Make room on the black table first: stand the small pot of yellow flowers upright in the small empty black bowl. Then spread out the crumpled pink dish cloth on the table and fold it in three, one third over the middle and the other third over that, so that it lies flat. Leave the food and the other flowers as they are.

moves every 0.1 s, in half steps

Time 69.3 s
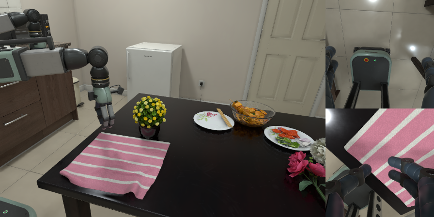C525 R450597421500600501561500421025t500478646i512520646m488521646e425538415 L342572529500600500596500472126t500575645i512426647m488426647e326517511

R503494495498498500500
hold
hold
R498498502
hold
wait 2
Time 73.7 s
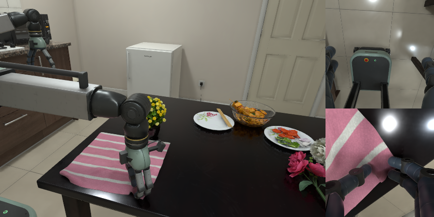C525 R486615361500600500553500415024t500479646i512520646m488520646e462553367 L342572529500600500596500472126t500575645i512426647m488426647e326517511

hold
Ri500499500
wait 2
R500504500
R500504498t500505500i500495500m500495500
Ri500496500
Rt500505500i500496500
Rt500504500i500496500m500496500
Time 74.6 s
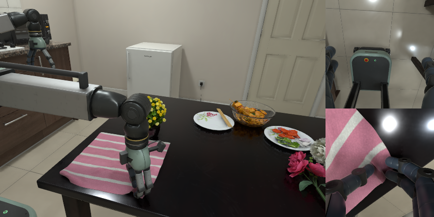C525 R486615361500600500553500415015t500484645i512516646m488516646e462553367 L342572529500600500596500472126t500575645i512426647m488426647e326517511

Rt500504500i500496500m500496500
Rt500504500i500496500m500496500
Rt500504500i500496500m500496500
Rt500504501i500496501m500496501
Rm500496501
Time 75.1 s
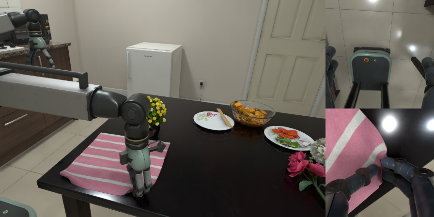C525 R486615361500600500553499415003t500490645i512510646m488510646e462553367 L342572529500600500596500472126t500575645i512426647m488426647e326517511

Rt500504501i500496501m500496501
R498504502502500502500t500505500i500495500m500495500
Rt500505500i500495500m500495500
Rt500501500i500494500m500494500
Ri500493499m500498499
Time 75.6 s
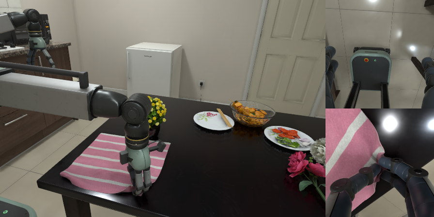C525 R486615361500600500553500415000t500492647i512506648m488506648e462553366 L342572529500600500596500472126t500575645i512426647m488426647e326517511

Rt500505498i500496498m500496498
Rt500510496i500495497m500494497
Rt500513495i500493496m500491496
hold
Rt500512495
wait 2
R495500503500506500500
R494496509500514500500
R490488516498522500500
